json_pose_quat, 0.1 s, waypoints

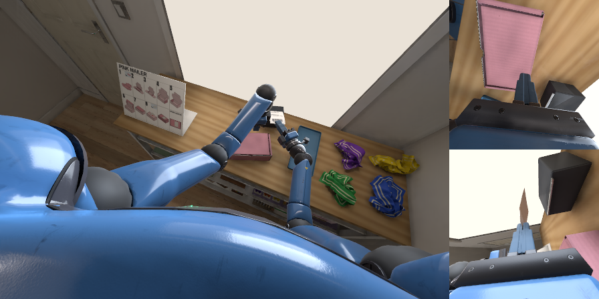R 650 -127 145, 83 56 -3, -3 -1 -100, 0. L 597 -23 141, 0 0 -100, 98 18 0, 0. Camera 93 15 820, 45 11 -88, 24 -97 0
{"right": {"position": [0.650, -0.127, 0.145], "rotation": [0.617, -0.633, 0.341, -0.322], "gripper": 0.000}, "left": {"position": [0.597, -0.023, 0.141], "rotation": [0.000, 0.638, 0.770, -0.001], "gripper": 0.000}}

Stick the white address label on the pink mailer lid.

{"right": {"position": [0.615, -0.125, 0.151], "rotation": [0.617, -0.629, 0.343, -0.326]}}
